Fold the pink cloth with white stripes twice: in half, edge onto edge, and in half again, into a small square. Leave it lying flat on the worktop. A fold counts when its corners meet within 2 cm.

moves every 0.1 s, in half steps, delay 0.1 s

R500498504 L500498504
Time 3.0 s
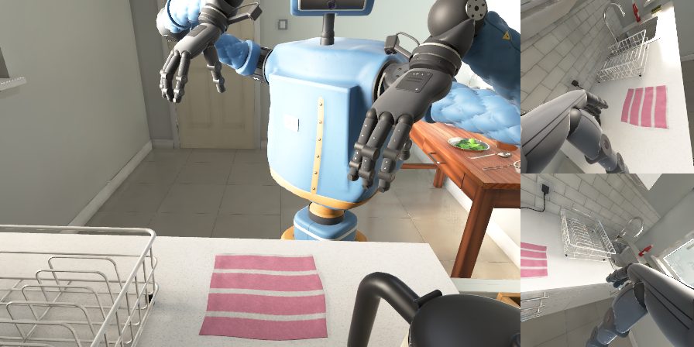C526 R465542441500600500426500433096t517487622i529606624m506607625r482607621e438512520 L544553371500600500574500567096t517513622i529394623m506393625r482393621e626550392

L488502501500498500500
L468510500500492500500
L445522499500488500500
L431530498498484500500
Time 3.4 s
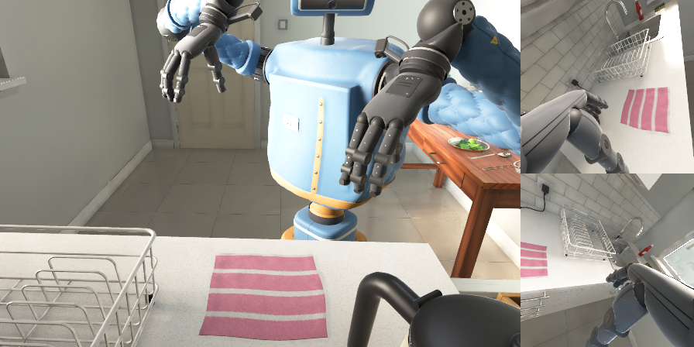C526 R466542441500600500426500433096t517487622i529606624m506607625r482607621e438512520 L539555370500600501571500570096t517513622i529394623m506393625r482393621e622552390

L423540497498482500500
L417548496500480500500
L417556496500478500500
L421562496498478500500
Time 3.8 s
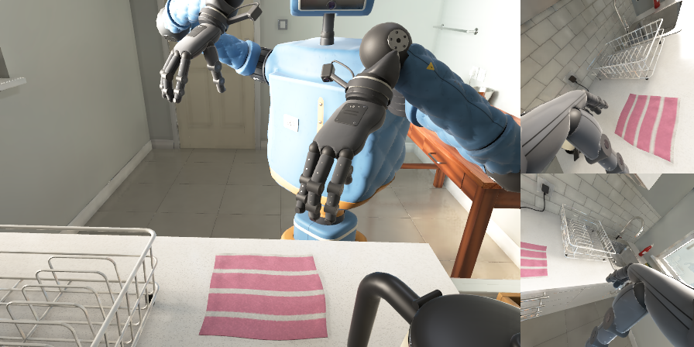C526 R465542441500600500426500433096t517487622i529606624m506607625r482607621e438512520 L522566368500600501560499580096t517513622i529394623m506393625r482393621e604559385

L427568497498480500500
L431572498498478500500
L439574497498480500500
L449572498500482500500
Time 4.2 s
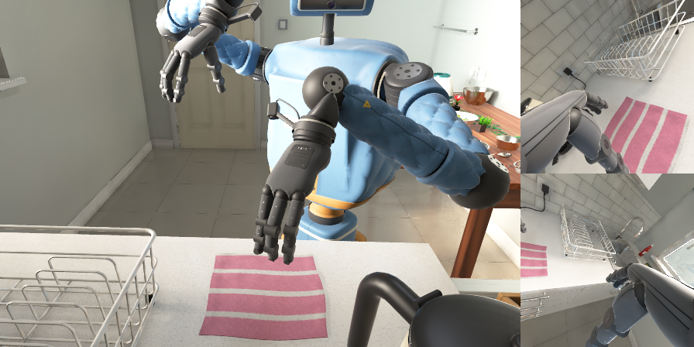C526 R465542441500600500426500433096t517487622i529606624m506607625r482607621e438512520 L506581367501600500546500589096t517513622i529394623m506393625r482393621e589567384

L462560499500484502500
L474548501498488502500
L486528502498494500500
L494510503
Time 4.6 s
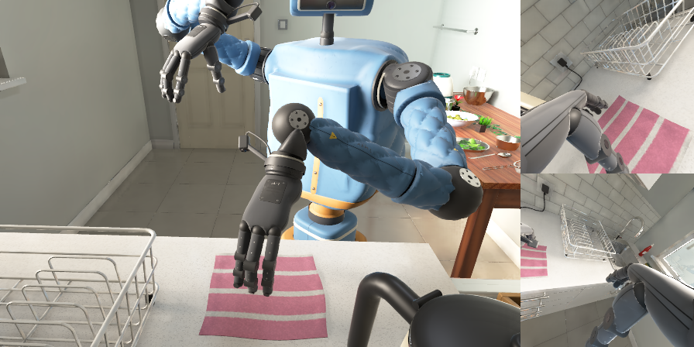C526 R465542441500600500426500433096t517487622i529606624m506607625r482607621e438512520 L498594366500600500537500593096t517513622i529394623m506393625r482393621e581574387

hold
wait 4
L502494504
hold
hold
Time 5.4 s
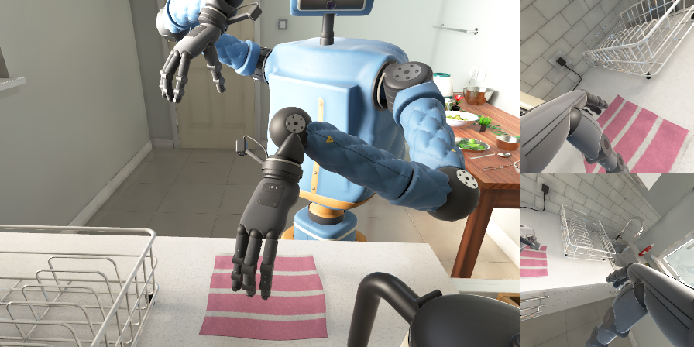C526 R465542441500600500426500433096t517487622i529606624m506607625r482607621e438512520 L498595366500600500537500593096t517513622i529394623m506393625r482393621e581575387

hold
L500520502500498500500
L500544502
L500552502e511514505
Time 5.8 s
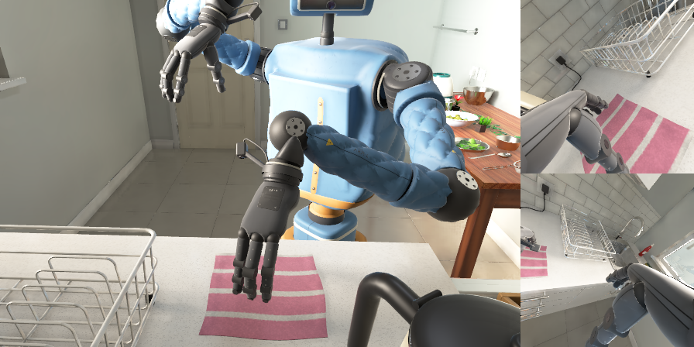C526 R465542441500600500426500433096t517487622i529606624m506607625r482607621e438512520 L498598366500600500536500593096t517513622i529394623m506393625r482393621e581575387

L500544502e509512505
L500528502
L500518502500500502500
L500508502
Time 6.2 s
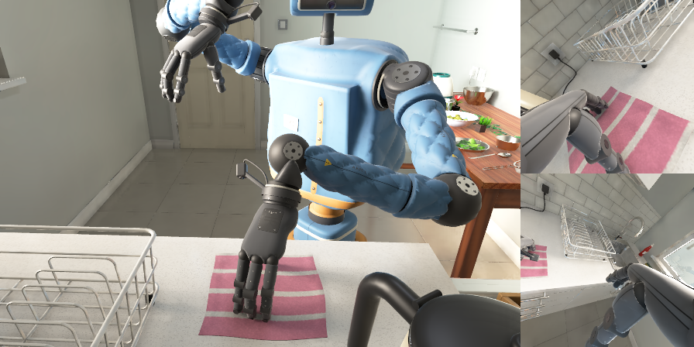C526 R465542441500600500426500433096t517487622i529606624m506607625r482607621e438512520 L498606366500600500536500593096t517513622i529394623m506393624r482393621e583578389

hold
hold
L501504506502504498500
L500504514502510498500
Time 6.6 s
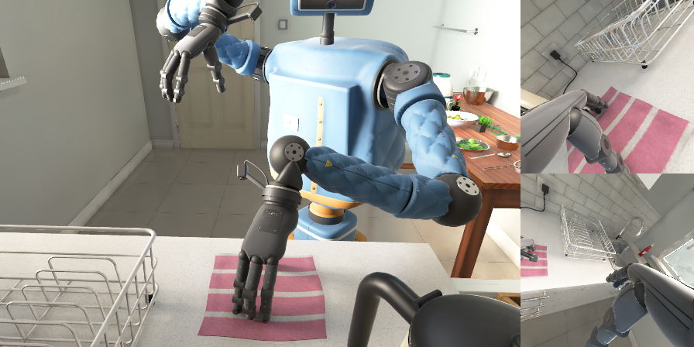C526 R465542441500600500426500433096t517487622i529606624m506607625r482607621e438512520 L497606366499600499536502593096t517513622i529394623m506393624r482393621e583579389

L499504524504516500500m500501501
L498502532504524500500
L498502534502528498500m500503501
L496502537502528498500m500504501
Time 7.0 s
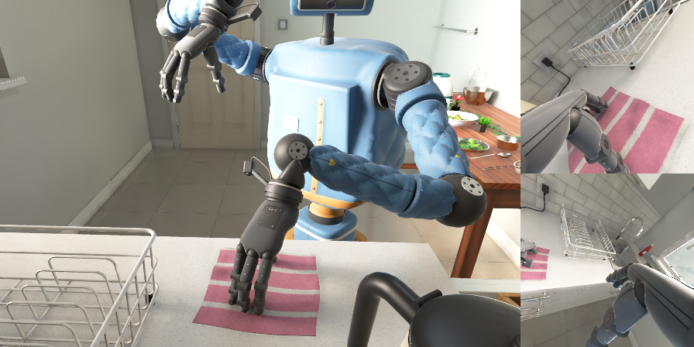C526 R465542441500600500426500433096t517487622i529606624m506607625r482607621e438512520 L497606371499600499549501587096t517513622i529394623m506390624r482393621e585579389

L496502533504524500500m500504501
L497502529504520500500m500504501
L498502520502514500500m500504501
L501502512502508498500m500504501
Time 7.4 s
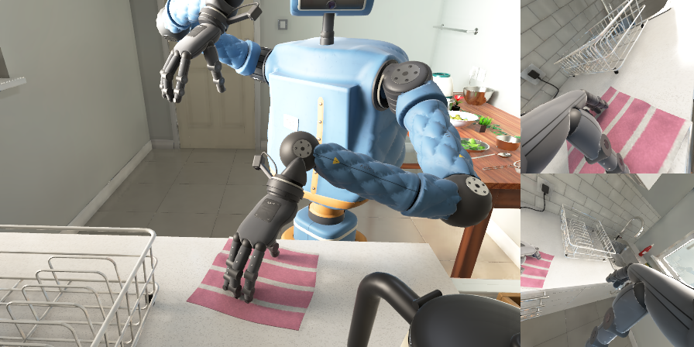C526 R465542441500600500426500433096t517487622i529606624m506607625r482607621e438512520 L496606376499600499562501578096t517513622i529394623m506392624r482393621e588579389

Lm500504501
hold
hold
R504504483500496500500t500505501i499495501m500495500r500495500 L500492504502498500500t500495501i499505501m500507500r501506500
R506512465500490500500t500511502i499489501m500489500r501489500 L502482504504496500500t500490501i499511501m500512500r501511500
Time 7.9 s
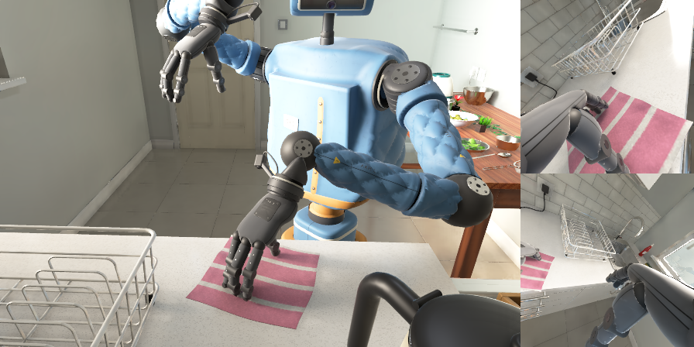C526 R465542441500600500426500433096t517487622i529606624m506607625r482607621e438512520 L496606377499600499564501577096t517513622i529394623m506392624r482393621e588579389

R508522449498486498500i499488501m500488500r501488500 L504470501502494500500t500489501i499511501m500512500r501512500
R510528436498484498500t500512500i499488500m500488500r501489500 L508462499502494500500t500487501i499512500m500512500r501512500
R512532430498480500500t500511500i499488500m500488500r501488500 L512456499502494500500t500486500i499512500m500512500r501512500
R513538426498478500500t500510500i499489500m500488500r501488500 L520456496500492500500t500487500i499511500m500512500r501512500
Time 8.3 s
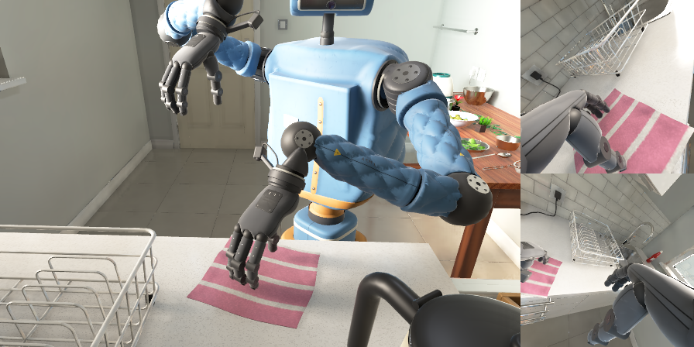C526 R467547430501600500433501426077t517499624i528592625m506594625r483594621e441515513 L497601377499600501560500580077t517501623i528407625m506407625r483406621e587577388

R511544426498480498500t500512500i499489500m500488500r501488500 L525460493500492500500t500488500i499511500m500512500r501512500
R511548426498480498500t500512500i499494500m500489500r501489500 L529464490502492500500t500499500i500501500m500501500r501506500
R511550428498478498500i500495500m500495500r500495500 L533470490502492502500t500490499i500506499m500502499r500505500
R510554432498478498500t500502500i500496500m500496500r500496500 L537474487500492502500t499500500i500502500m500502500r500502500
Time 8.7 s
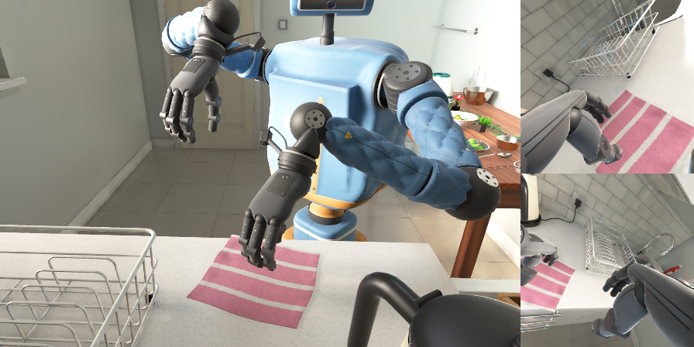C526 R470557413502600500445501416049t517513624i526579625m506579625r485579621e446522503 L502593375499600502556499583051t517487624i527420625m506420625r484420621e589574387

R510558436496478499500t500502500 L539480487500492500500t500496500i500505500m500505500r500504500
R509560438496478499500t500503500i500497500m500497500 L541484487502492500500t500498500i500503500m500504500
R507564441496480499500t500501500i500499500m500499500 L541488489502492500500i500502500m500501500
R509564444498480498500t500501500 L541488487500492500500t501487498i499507499m500503499
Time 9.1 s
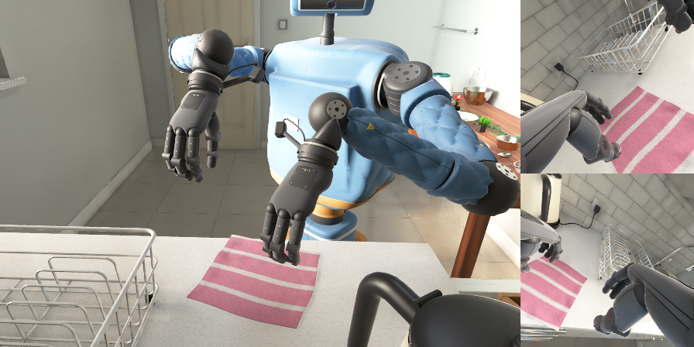C526 R472570398503600500460501408041t517518624i526575625m506575625r485575621e452531494 L510589371498600503550499586044t517483623i526424625m506422624r485424621e596571386

R508560453498482500500 L537492489500492500500t500499500i500501500m500501500
R506550463496484500500 L531494490500494500500t500492499i500505499m500503500
R503538475498488498500 L523496493500496500500t499505501i500497501m500501501
R502528486498492498500 L516496498
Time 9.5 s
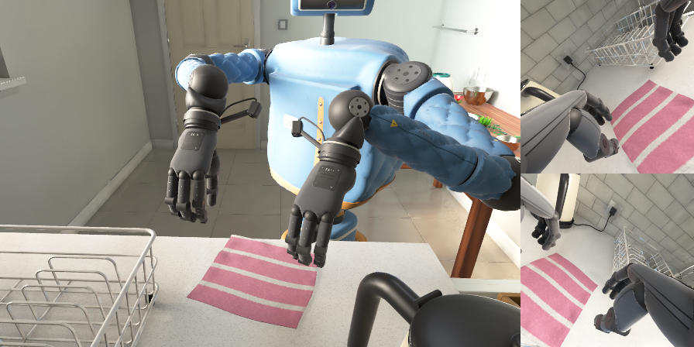C526 R474583387504600499473500404039t517519624i526575625m506575625r485575621e459540487 L518588368497600503545499589035t517477623i526427624m506424624r485425621e604569387

R501514494498496500500 L510496501500498500500t500506501
Li500499500
R500496504
hold
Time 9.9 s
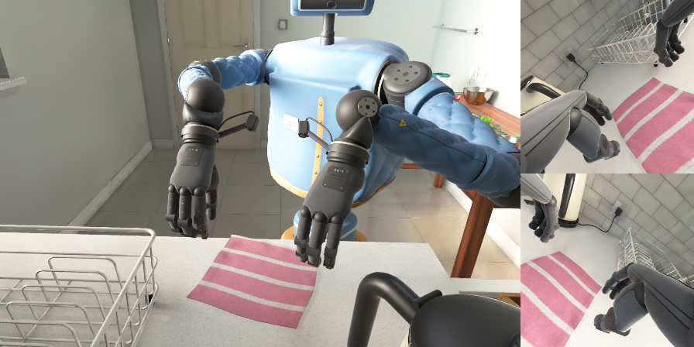C526 R474587384504600499477500403039t517519624i526575625m506575625r485575621e462543486 L521588367497600503544499590040t517481624i526425625m506425625r485425621e606568387

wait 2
R501494506
hold
R501494506
hold
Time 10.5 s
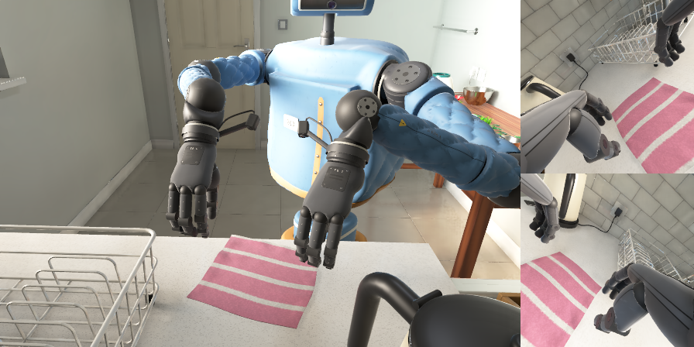C526 R474587384504600499477500403039t517519624i526575625m506575625r485575621e462543486 L520588367497600503544499590040t517482624i526425625m506425625r485425621e606568387

hold
R510510501 L491510505
R520524496 L481522508
R527536493500498500500 L477534511e486514500
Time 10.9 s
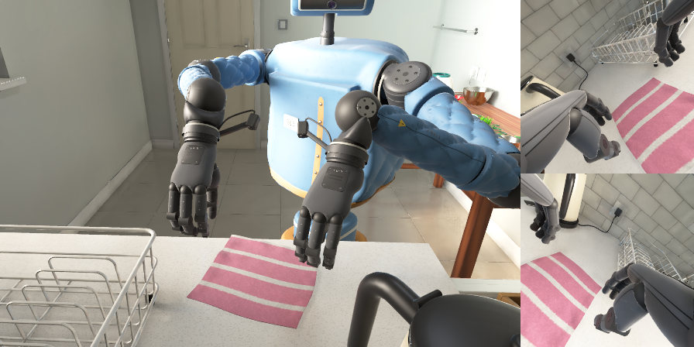C526 R475587384504600499477500403039t517519624i526575625m506575625r485575621e462543486 L520589368497600503544499590040t517482624i526425625m506425625r485425621e606569387

R527544493 L477542511
R522550495 L481546510498500502500
R516550496 L487546510
R510544501 L493540507
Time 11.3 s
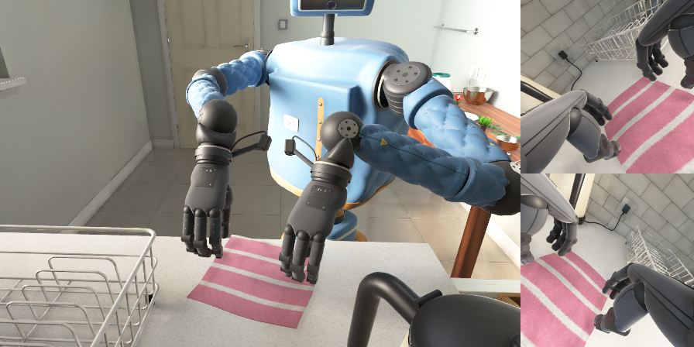C526 R480597382504600499478500402039t517519624i526575625m506575625r485575621e466548483 L515598369496600503544499590040t517482624i526425625m506425625r485425621e603573388

R506534501498498500500 L497532504
R502522504 L498520502
R502512504 L500512504500502500500
L500504504
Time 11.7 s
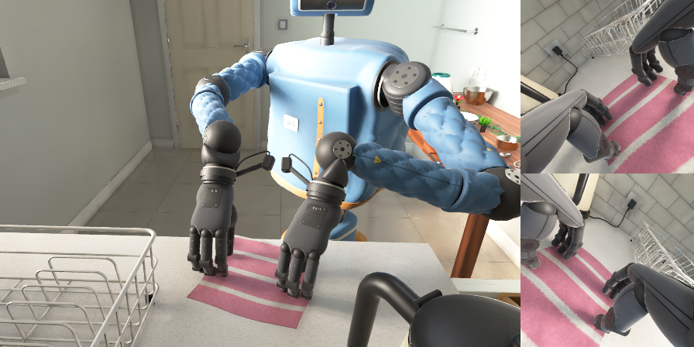C526 R481606381504600499479500402039t517519624i526575625m506575625r485575621e468553483 L514606370496600502544500590040t517482624i526425625m506425625r485425621e604576389

hold
R500504504 Lm500499500
hold
Rt500503500i500497500m500498500r500497500 Lt500497500i500503500m500502501r500503500
Rt500505500i499494500m500495500r500495500 Lt500495500i499505500m500504501r500505500
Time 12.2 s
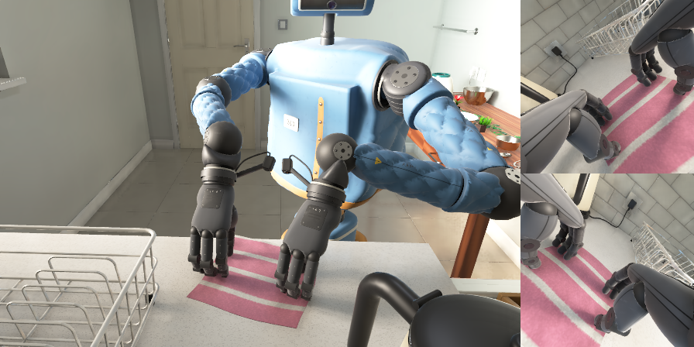C526 R481606381504600498479499402039t517519624i526575625m506575624r485575621e468553482 L514606370496600502545500589040t517482624i526425625m506426624r485425621e604576389

Rr500495500 L500504504500500500500i499505500r500505500
Rt500505500i499494500m500496501r500495500 Lt500495500i499506500m500505500r500505500
Rt500505500i499494500m500496501r500495500 Lt500495500i499506500m500505500r500505500
Rt500505500i499494500m500495500r500494500 Li499506500m500505500r500505500
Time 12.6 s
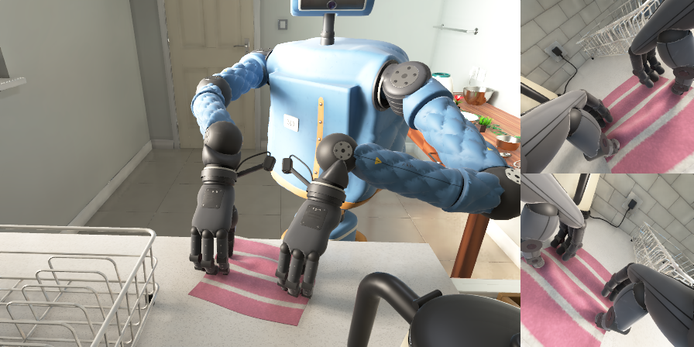C526 R482606381504600499479500402029t516522624i525568625m506569625r485569621e468553482 L513606370495600502545500589029t517477624i525432625m506431624r485431621e604576389

Rt500505500i499494500m500495500r500494500 Lt500495500i499506500m500505500r500505500
Rt500506500i499494500m500495500r500494500 Lt500495500i499506500m500505500r500505500
Ri499494499m500495500r501494500 Lt500495500i499506500m500505501r500505500
Rt501506499i499493499m500495500r501494500 Lt500494500i499507500m500505501r500505500
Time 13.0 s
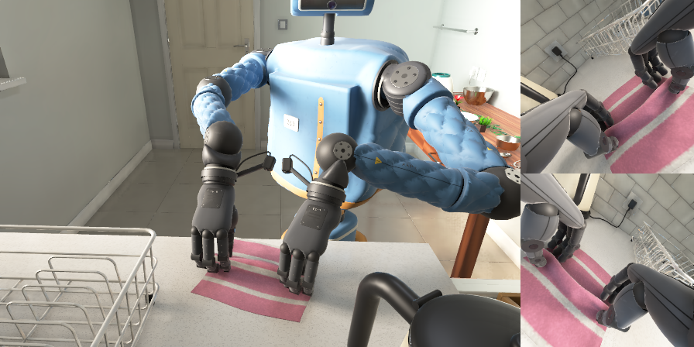C526 R482606381504600499479500402018t516527624i525560625m506563624r486562621e468553482 L513606370495600502545500589018t516473624i525439625m506437624r486437621e604576389

Rt501507499m500495500r501494500 Lt500494500i499507500m500505500r500505500
Ri500496500m500495500r501494500 Lt500494500i499507499m500505500r500505500
Rt500504500i500496500m500496500r501494500 Lt501494500i499508499m500505500r500506500
Rt500503500i500496500m500496500r501494499 Lt501493500i499507499m500505500r501506500
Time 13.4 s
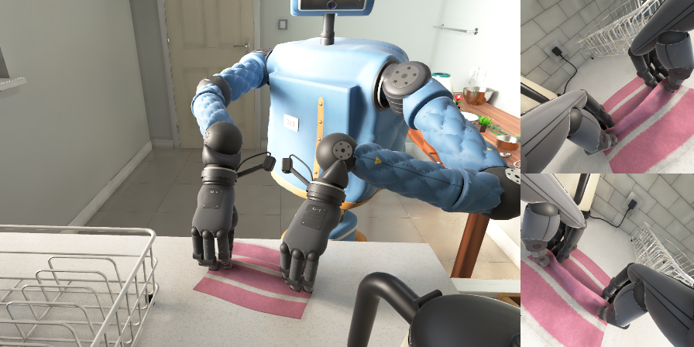C526 R482606381504600499479499402005t517534623i524554624m506556624r487554621e468553482 L513606370495600502545500589006t516468624i524447625m506444625r487443621e604576389

Rt500504501i500496500m500496501r501494499 Lt501492499m500505500r501506500
Rt500504500i500496499 Lt500497499m500505500r501506500
Rt500506500i500496499m500496500r500498500 Lm500505500
Rt500503499m500495500 Lt501485496i500505498m500502499
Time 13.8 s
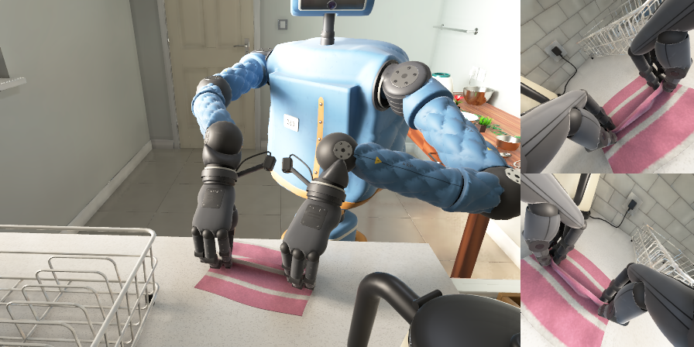C526 R482606381504600498479499402000t517535624i524551625m506552625r487548621e468553482 L513606370495600502545500589000t516467625i524451625m506450625r487451622e604576389

Rt501512496i499494498m500498499 Lt503475491i499511495m500503497
Rt502523491i499487495m500495497 Lt504467487i499515493m500505496
Rt504531487i499483493m500493496 L502502502
R497496504 L502496502
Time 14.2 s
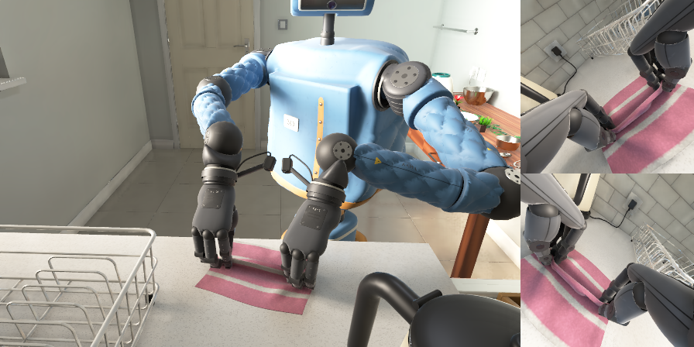C526 R482606381504600498479499402000t516537624i524551625m506550624r487548621e468553482 L513606370495600502545500589000t516463624i524450625m506450624r487452621e604576389

R497486506 L502484502
R499470506t504530487i499483492 L502468504
R501454510 L503454508
R504440516 L506442513
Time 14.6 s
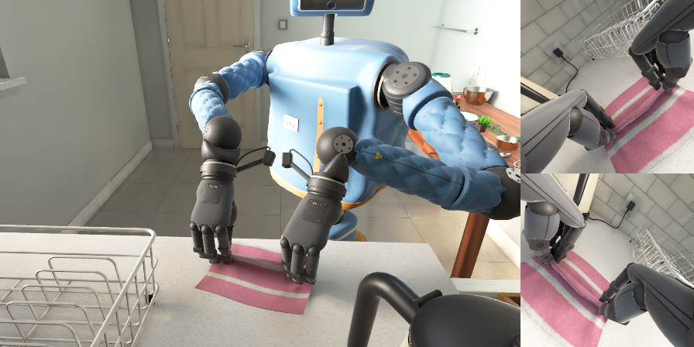C526 R482602381504600499479500402000t516538624i524551625m506550624r487548621e467551483 L514602370496600502545500589000t516462624i524449625m506449624r487452621e603575389

R505436522m500492496 L506436519
R508436529 L510436529
R513442537 L513442537
R514456545 L515456542
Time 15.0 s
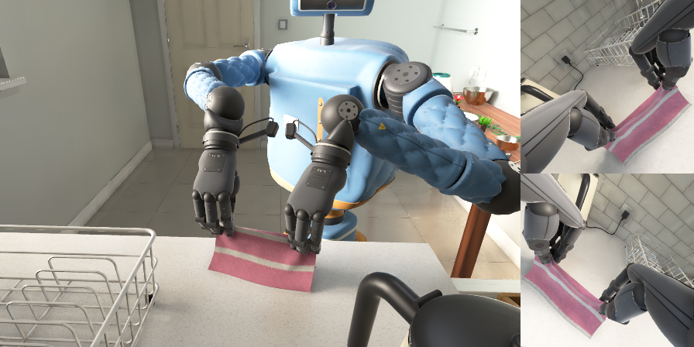C526 R483589386504600498479499402000t516538624i524552625m506550625r487548621e463544485 L515589375495600502545500589000t516462624i524449625m506449624r487452621e601571387

R514468547 L516468544
R513480541 L513478539e499482494
R510488531 L510488531e505474493
R506494519 L506494517e506484497
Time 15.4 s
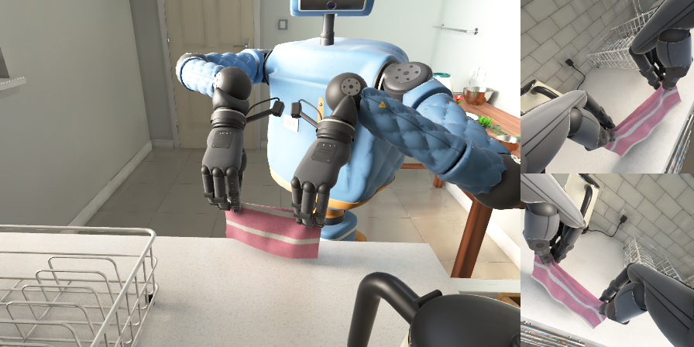C526 R486583394504600498479499402000t516538624i524552625m506550625r487548621e455539490 L518583383496600502545500589000t516462624i524449625m506449624r487452621e600568386

Re500510498 L503496508
hold
hold
hold
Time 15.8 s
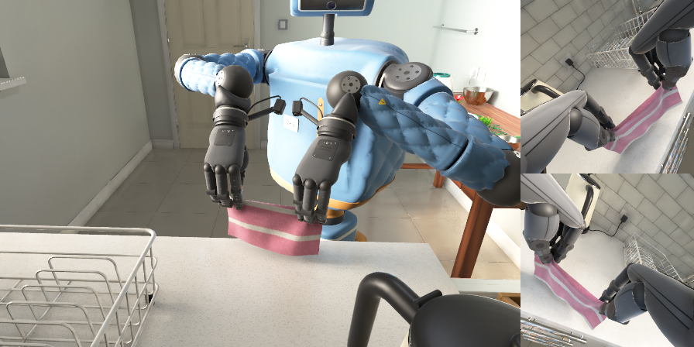C526 R487583396504600499478500402000t516538624i524552625m506550625r487548621e454540491 L519583384496600502545500589000t516462624i524449625m506449624r487452621e601566385

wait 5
R498498502 L500498502
R498500496 L497500494
R495504489498500500500 L494504487
R492510481496500502500 L493510479
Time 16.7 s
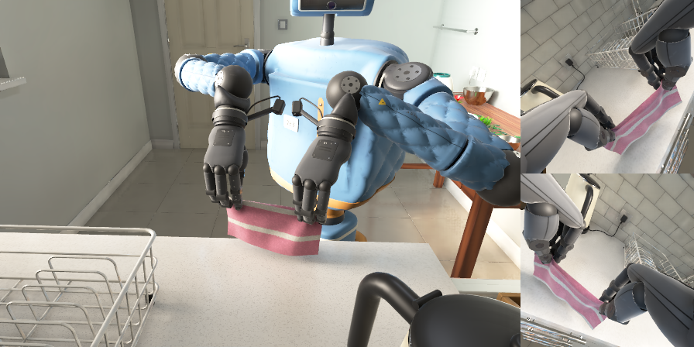C526 R486583395504600499479500402000t516538624i524552625m506550625r487548621e455540490 L518583383496600502545500589000t516462624i524449625m506449624r487452621e601566385

R489516475494500503500 L491516475
R489520473494500503500 L491520473
R489524475492500503500 L491524473
R489526475492500501500 L491526473
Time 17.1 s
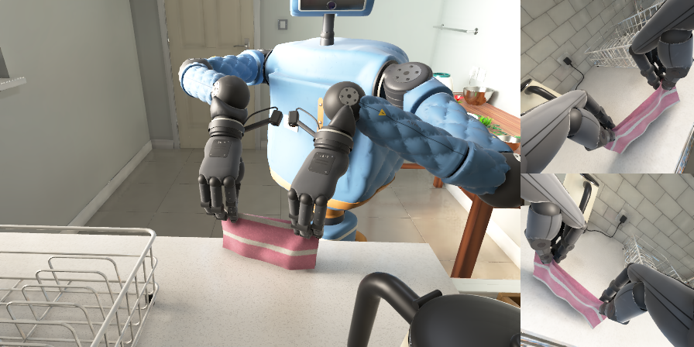C526 R484587389503600496479496402000t516538624i524552625m506550625r487548621e458542488 L516587378496600503545499589000t516462624i524449625m506449624r487452621e602567386

R489528477494500501500 L491528475
R489528477494500503500 L491528475
R491530477492500503500 L491528475
R491528477492500503500 L491528475
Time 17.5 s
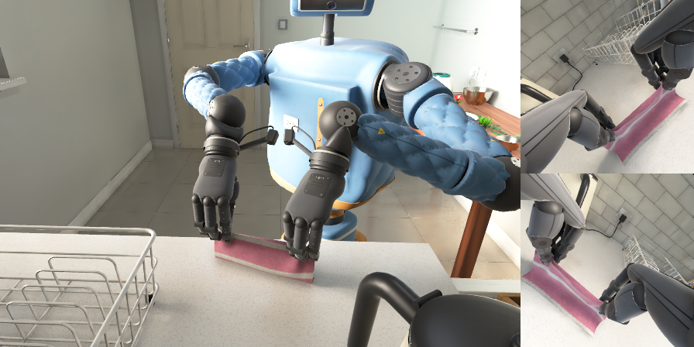C526 R482594383502600491479492403000t516538624i524552625m506550625r487548621e461547486 L514594371496600503545500589000t516462624i524449625m506449624r487452621e602570387

R489528477492500503500 L491526475
R489524477 L491524477
R491522479494500503500 L491522479
R492516483494500503500 L494516481
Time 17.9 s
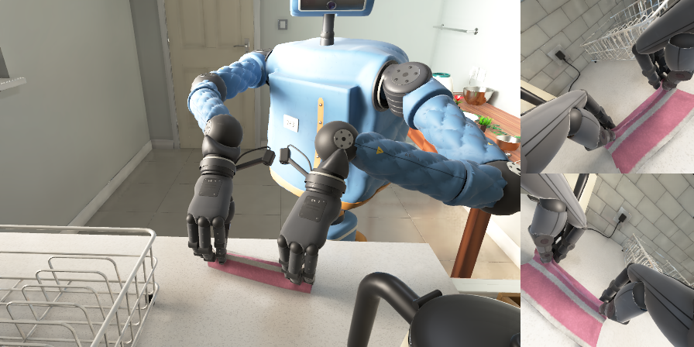C526 R480600376500599487479487403000t516538624i524552625m506550625r487548621e466551483 L512600365496600502545500589000t516462624i524449625m506449624r487452621e602572387

R495510489 L494510485
R496504497498500500500
L500498500
hold
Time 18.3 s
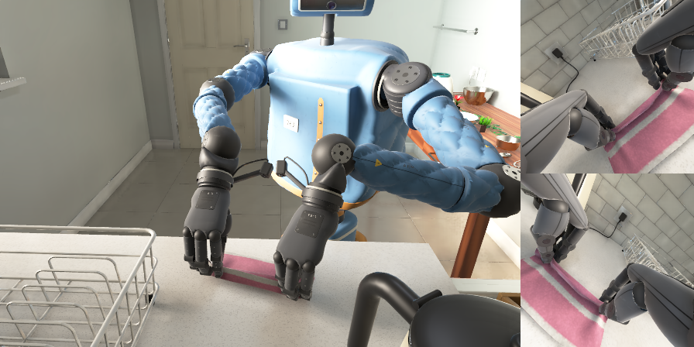C526 R479604373499599485479485403000t516538624i524552625m506550625r487548621e471554481 L511604361496600502545500589000t516462624i524449625m506449624r487452621e601573387

hold
R500496504
Rt504526489i499483493m500494497r500501500 Lt504474488i499516493m500505497r500499500
R500494502498500500500t502511495i500498498m500505499r499511502 L500496500t502489495i500501499m500495500r499489501
R498494500496500500500t501488500i501514501m500516501r498522502 L498494498t501512500i501485501m500483501r498478501
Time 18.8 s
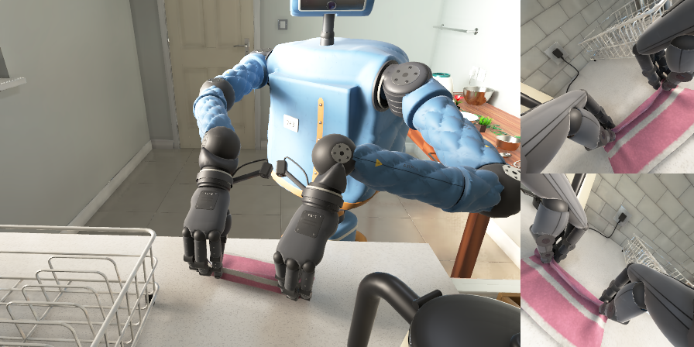C526 R478603373499599484479484403000t516538624i524552625m506550625r487548621e471554481 L511603361496600502545500589000t516462624i524449625m506449624r487452621e601573387

R498496500t500477501i502524500m500528502r498526501 L498494498t501523501i502475500m500480501r498473500
R498496500496500502500t500474501i502525499m500522500r498517499 L498494498t501527501i502475499m500478500r498480499
R502494500t500485500i501514499m500512499r499507498 L498494498t500515500i501485499m500487500
R500492498496500500500r500505499 L498492496
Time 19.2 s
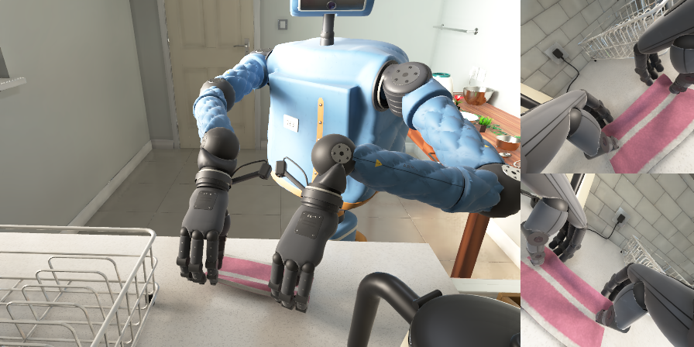C526 R478603371498598482480482404036t517521624i526572626m506574626r485573622e471554481 L510603360496600502545500589035t517480624i526427625m506429625r485426622e600573387

R500490498496500500500m500501500 L498490496
R498488498496500500500 L497488494
R498484496494500503500 L497484494t500499500
R502476500t500501500 L498482496500504500500
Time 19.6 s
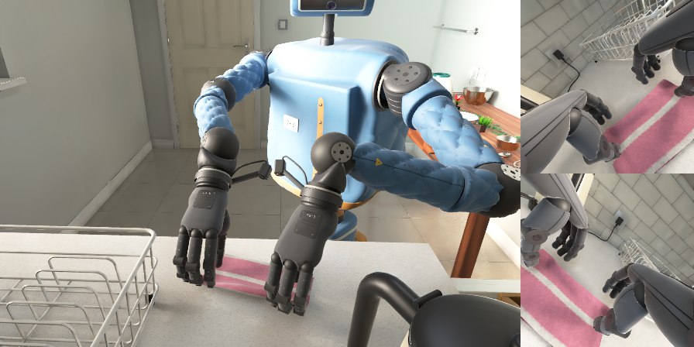C526 R477602370498598480480480404045t517515624i526577625m506577625r485577621e472554481 L510602359496600502545500589046t517485624i526422625m506423625r485422621e599573387

R507466509498502500500 L498482498498512500500
R511452521 L500482502498522500500e510484497
R510438535502506500500 L500478504498530500500
R508428547502508498500 L499474504498538500500
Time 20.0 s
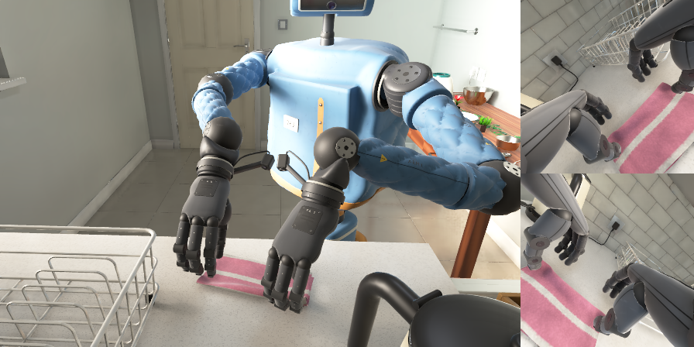C526 R478595371497597478479477405045t517516624i526577625m506578625r485578621e469550482 L509599358496600502553500585045t517484624i526422625m506423625r485422621e600570386

R503422558504510498500 L494470503498546500500
R494420565506512497500 L490468503498552498500
R489422572506516497500 L487468506498554498500
R485428576506518497500 L485472506498554500500
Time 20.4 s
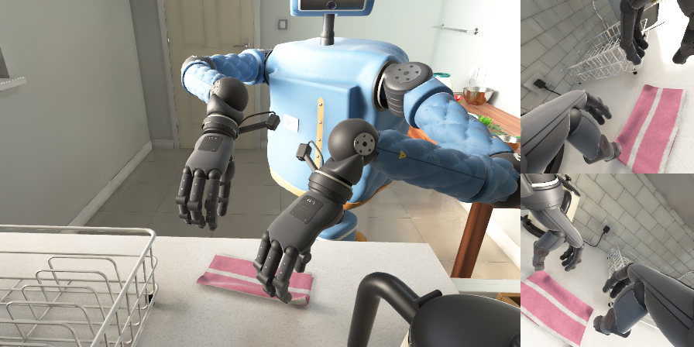C526 R479579382496598480471480406044t517516624i526577625m506578625r485578621e458539488 L508593358498600502578501562045t517484624i526422625m506423625r485422621e602567386

R482430579507518495500 L481476506498552500500
R477436577507518495500 L478478505498552500500
R478446569508516497500e474476531 L474482505498552500500
R481458557508514497500e481484525 L473486507498554498500
